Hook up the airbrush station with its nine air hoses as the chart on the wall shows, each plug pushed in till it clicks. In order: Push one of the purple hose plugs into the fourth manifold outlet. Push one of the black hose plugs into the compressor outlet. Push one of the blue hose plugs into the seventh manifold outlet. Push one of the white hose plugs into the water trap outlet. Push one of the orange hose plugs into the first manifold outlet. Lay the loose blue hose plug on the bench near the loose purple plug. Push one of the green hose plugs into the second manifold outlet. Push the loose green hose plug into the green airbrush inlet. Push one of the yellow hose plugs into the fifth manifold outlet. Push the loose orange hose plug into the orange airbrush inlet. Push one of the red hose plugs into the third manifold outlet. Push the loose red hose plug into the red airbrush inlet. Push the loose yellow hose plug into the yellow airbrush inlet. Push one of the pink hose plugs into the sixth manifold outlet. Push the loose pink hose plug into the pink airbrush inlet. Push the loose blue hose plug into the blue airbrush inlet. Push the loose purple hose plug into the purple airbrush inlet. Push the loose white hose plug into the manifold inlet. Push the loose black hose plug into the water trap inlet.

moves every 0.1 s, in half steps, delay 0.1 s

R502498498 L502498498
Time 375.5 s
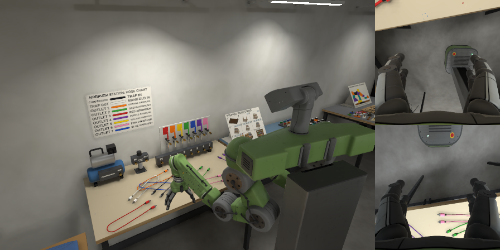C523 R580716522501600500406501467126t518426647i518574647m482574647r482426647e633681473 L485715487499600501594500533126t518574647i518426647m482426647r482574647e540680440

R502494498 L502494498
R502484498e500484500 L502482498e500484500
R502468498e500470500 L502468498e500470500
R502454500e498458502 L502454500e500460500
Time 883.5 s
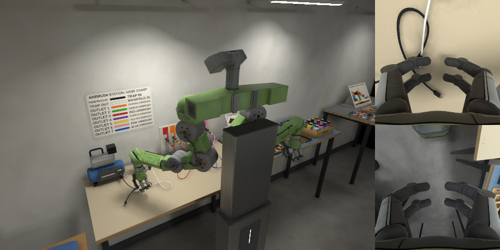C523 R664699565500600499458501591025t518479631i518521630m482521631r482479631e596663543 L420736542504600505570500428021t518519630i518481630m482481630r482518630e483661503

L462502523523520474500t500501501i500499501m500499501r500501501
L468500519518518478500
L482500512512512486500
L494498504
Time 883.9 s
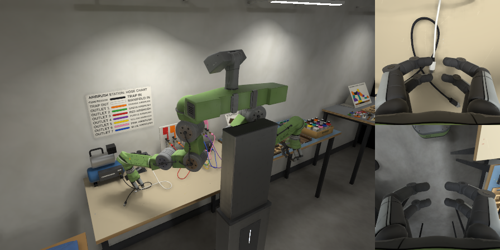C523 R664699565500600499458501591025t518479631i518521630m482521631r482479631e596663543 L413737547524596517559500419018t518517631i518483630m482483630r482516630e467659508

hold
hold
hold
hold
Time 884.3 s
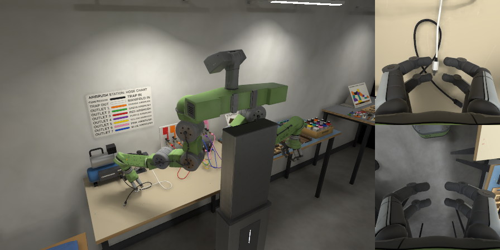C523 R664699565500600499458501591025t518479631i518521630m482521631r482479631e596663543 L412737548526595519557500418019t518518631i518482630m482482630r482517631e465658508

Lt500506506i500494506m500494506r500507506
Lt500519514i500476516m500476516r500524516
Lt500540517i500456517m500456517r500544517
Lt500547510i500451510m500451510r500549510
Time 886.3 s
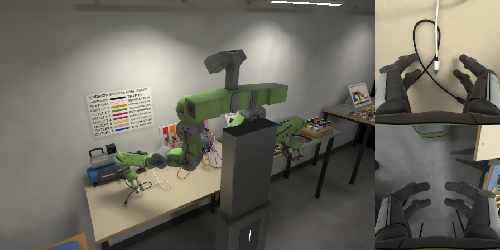C523 R664699565501600499458501591025t518479631i518521630m482521631r482479631e596663543 L411736548528595516551500414078t518550647i518456647m482457647r482542647e463658509

L500502498t500492500i500512500m500512500r500488500
L500504498t500492500i500512500m500512500r500488500
L500506498t500489500i500513500m500513500r500487500
L502504498t500488500i500513500m500512500r500488500
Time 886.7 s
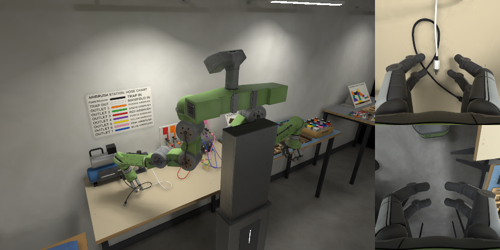C523 R664699565501600499458501591025t518479631i518521630m482521631r482479631e596663543 L411737548528595516549500413055t518540647i518469647m482471647r482529647e462658510

L502502500t500487500i500506500m500506500r500494500
Lt500487499i500507499m500505499r500496499
L500500498t500496499i500504499m500503499r500497499
Lt500492497i500516495m500514495r500486495
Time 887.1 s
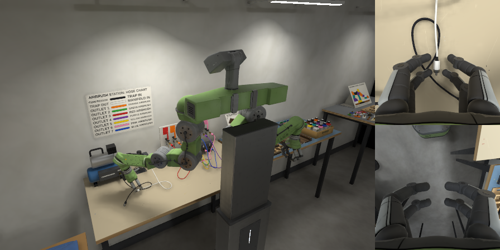C523 R664699565501600499458501591025t518479631i518521630m482521631r482479631e596663543 L411738548528595516549500413029t518525647i518480647m482481647r482518647e462658510

Lt500498500i500501500m500501500r500499500
Lt500496501m500498501r500502501
Lt500498501i500494502
L502504500t500496499i500505499m500504499r500496499
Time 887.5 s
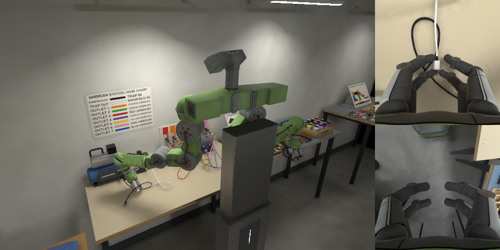C523 R664699565501600499458501591025t518479631i518521630m482521631r482479631e596663543 L411738548528595516549500413018t518520646i518486646m482486646r482514645e462658510

L502508500t500498500i500499500m500499500r500501500
L502514498
L502516498
L502512498
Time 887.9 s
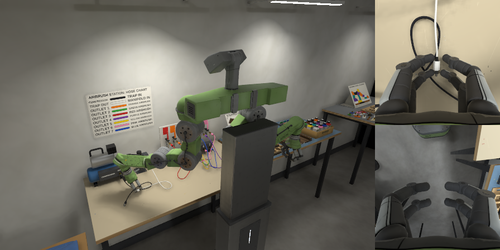C523 R664699565501600499458501591025t518479631i518521630m482521631r482479631e596663543 L411740548528595516549500413016t518517646i518485646m482485646r482515646e462659510

L500506498
L502504498
Lm500499501r500501501
hold
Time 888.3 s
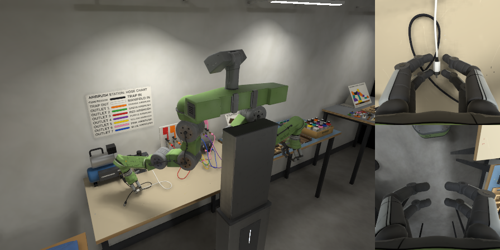C523 R664699565500600499458501591025t518479631i518521630m482521631r482479631e596663543 L411742548528595516549500413017t518517647i518483646m482484646r482516646e461660510

Lt500497500i500502500m500501501r500499501
Lt500495500i500504500m500504500r500496500
Lm500504500r500496500
Lt500497499i500504499m500505499r500495499
Lt500494498i500508497m500509497r500491497
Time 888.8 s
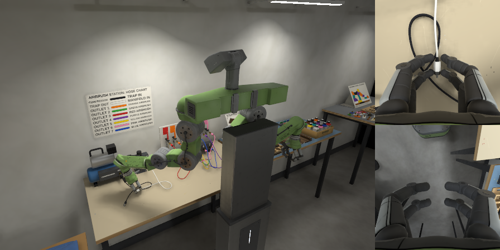C523 R664699565500600499458501591025t518479631i518521630m482521631r482479631e596663543 L411742548528595516549500413011t518513647i518486646m482486646r482514646e462660510

L502504498i500508497m500509497r500491497
hold
hold
Lt500505502i500495503m500501501r500499501
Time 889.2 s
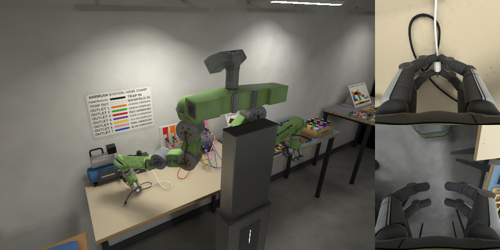C523 R664699565500600499458501591025t518479631i518521630m482521631r482479631e596663543 L411742548528595516549500413000t518508645i518493644m482487646r482513646e462660510

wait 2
Lr500498501
Lr500498500
hold
Lr500498500
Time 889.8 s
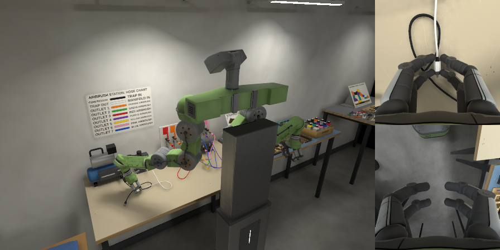C523 R664699565500600499458501591025t518479631i518521630m482521631r482479631e596663543 L411741548528595516549500413008t518512647i518488647m482487647r482513647e462660510

Lm500502500
L502500498r500497500
L504494494500496498500
L510486484500488500500m500503499r500497499
L519480472502478500500
L525486462502474500500r500499499e545508469
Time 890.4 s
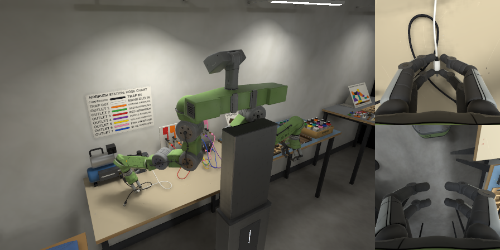C523 R664699565501600499458502591025t518479631i518521630m482521631r482479631e596663543 L412740546527595517555500416008t518512647i518488647m482488647r482511647e464660508

L529496459500474500500m500500499r500501500e545514471
L525508466500482498500m500499500
L514516478500490498500
L506518490r500501500
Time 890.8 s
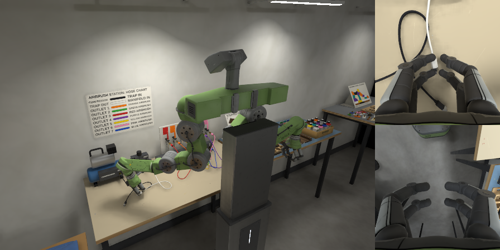C523 R664699565500600499458501591025t518479631i518521630m482521631r482479631e596663543 L417739539524595522567501426008t518512647i518488647m482488646r482511647e473662502

L504518494
L500508498
hold
hold
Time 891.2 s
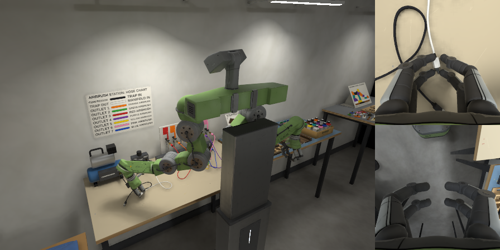C523 R664699565500600499458501591025t518479631i518521630m482521631r482479631e596663543 L417741538524595522568500427008t518512647i518488647m482488647r482512646e474663502

L500498498500500500500
hold
L500500500m500501500
hold
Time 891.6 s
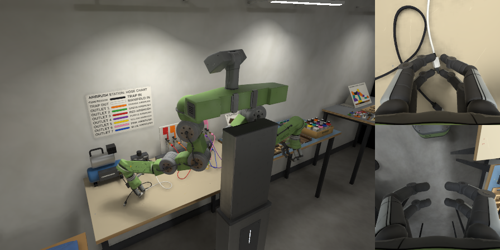C523 R664699565501600499458501591025t518479631i518521630m482521631r482479631e596663543 L417741538524595522568500427008t518512647i518488647m482488647r482512647e474663502

hold
hold
L502500498t500505500i500494500m500494500r500506500
L502502498t500508500i500492500m500490500r500510500
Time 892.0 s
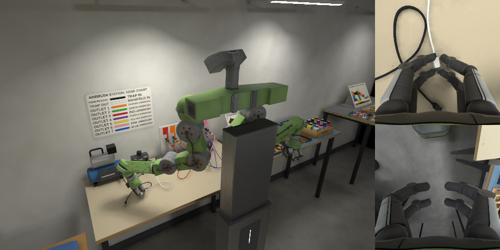C523 R664699565500600499458501591025t518479631i518521630m482521631r482479631e596663543 L417741538524595522568500427010t518513647i518488647m482487647r482513647e474663502

L502504498m500489500
L502502498m500490500r500508500
Li500498500r500506501
Lr500505501
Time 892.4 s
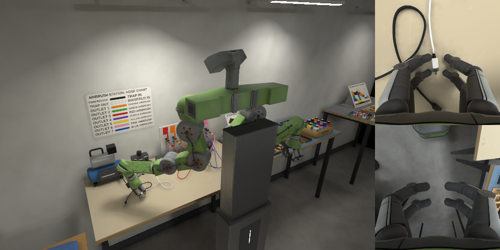C523 R664699565500600499458501591025t518479631i518521630m482521631r482479631e596663543 L417742538523595522568500427023t518520647i518481647m482479646r482520646e474663502

L500496498
L502486498
L506474506492492508500m500503501r500500501
L512468520478480520500m500504501r500497500
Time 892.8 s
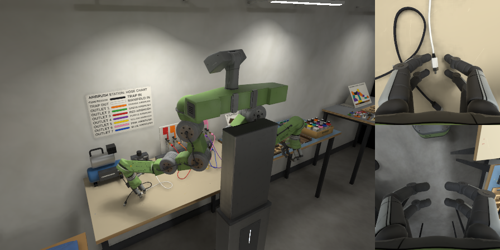C523 R664699565501600499458501591025t518479631i518521630m482521631r482479631e596663543 L417740538523595522569500427024t518520647i518480647m482475646r482524647e474662501

L517470528471474525500m500504500
L517478530471474525500
L512488522478480520500r500498500
Lm500501500
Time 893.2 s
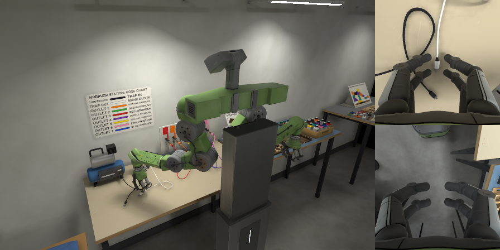C523 R664699565501600499458501591025t518479631i518521630m482521631r482479631e596663543 L420734543503600504581500441024t518520647i518480647m482479647r482521647e484660503

L498500502498498502500
hold
hold
hold
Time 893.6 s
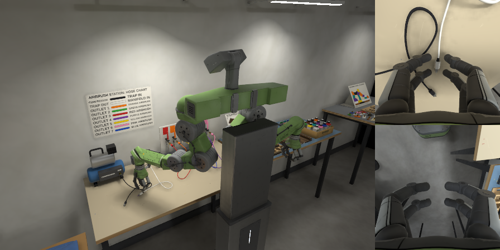C523 R664699565501600499458501591025t518479631i518521630m482521631r482479631e596663543 L420735544500600502582501443024t518520647i518480647m482480647r482520647e485660503

Li500499500r500501500
Lt500508502i500492502m500492502r500508502
Lt500525505i500475505m500475505r500525505
Lt500542502i500458502m500458502r500542502
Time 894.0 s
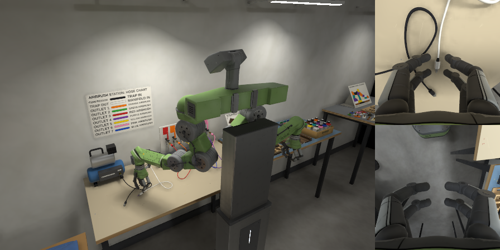C523 R664699565500600499458501591025t518479631i518521630m482521631r482479631e596663543 L420734544500600502582501443032t518524648i518476648m482477648r482524648e485660503

Lt500542498i500455498m500455498r500545498
L500500498t500528496i500467495m500467495r500533495
Lt500517496
hold
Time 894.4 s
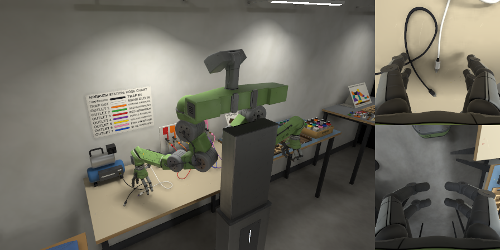C523 R664699565501600499458501591025t518479631i518521630m482521631r482479631e596663543 L420735544501600502582501443124t518570648i518430648m482430648r482570648e485660503

Lr500502499
Lt500500499
Lt500495500i500503500m500503500r500497500
Lt500489500i500508500m500509500r500492500
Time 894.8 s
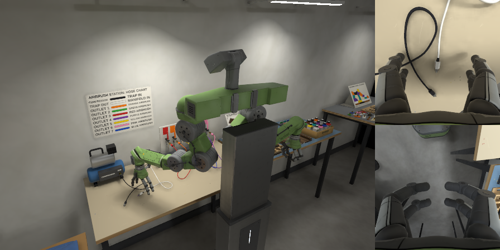C523 R664699565500600499458501591025t518479631i518521630m482521631r482479631e596663543 L420735544501600502582501443126t518575646i518426647m482426647r482574647e485660503

Lt500487500i500512500m500512500r500488500
Lt500489500i500511500m500511500r500489500
Lt500493500i500511500m500511500r500489500
Lt500494500i500511500m500511500r500489500
